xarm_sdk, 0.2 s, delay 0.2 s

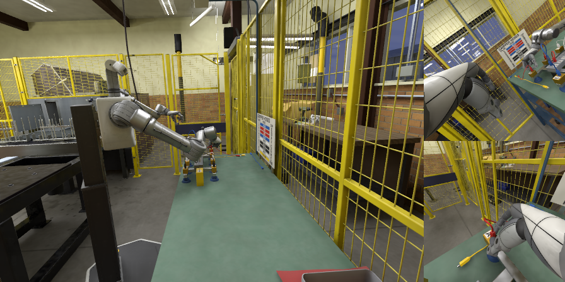R 700 118 947, -14 59 -79, 98 22 -1, 1, tips 18 38 121, 20 61 124, 7 49 67, -11 46 60. L 576 472 1115, 37 -31 -88, -67 57 -48, 12, tips 16 -31 122, 18 -71 123, 7 -47 80, -11 -44 71. Base. Camera -3 -1354 1369, 42 88 -22, 90 -44 -4
right.set_servo_cartesian([700.3, 117.6, 946.7, -179.6, -37.6, 102.2])
right.set_gripper_position(9)
right.move_thumb(17.6, 37.6, 121.4)
right.move_index(19.6, 61.3, 123.8)
right.move_middle(7.3, 48.6, 67.4)
right.move_ring(-11.0, 46.5, 60.0)
left.set_servo_cartesian([576.4, 471.7, 1115.3, -151.3, 0.1, -130.1])
left.set_gripper_position(99)
left.move_thumb(16.4, -30.8, 122.3)
left.move_index(17.9, -71.0, 123.3)
left.move_middle(7.0, -46.9, 80.4)
left.move_ring(-11.0, -43.8, 70.9)
base.move(0.0, 0.0, 0.0)

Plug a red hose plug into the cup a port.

right.set_servo_cartesian([700.2, 117.5, 940.0, -179.2, -37.4, 102.0])
right.set_gripper_position(0)
right.move_thumb(20.5, 54.0, 114.8)
right.move_index(22.2, 45.3, 115.4)
right.move_middle(7.3, 48.6, 67.3)
right.move_ring(-11.0, 45.6, 60.5)
left.set_servo_cartesian([577.3, 472.0, 1114.8, -151.3, 0.1, -130.1])
left.set_gripper_position(97)
left.move_thumb(16.0, -30.6, 121.9)
left.move_index(17.8, -71.0, 123.1)
left.move_middle(7.0, -46.4, 80.1)
left.move_ring(-11.0, -43.8, 70.2)
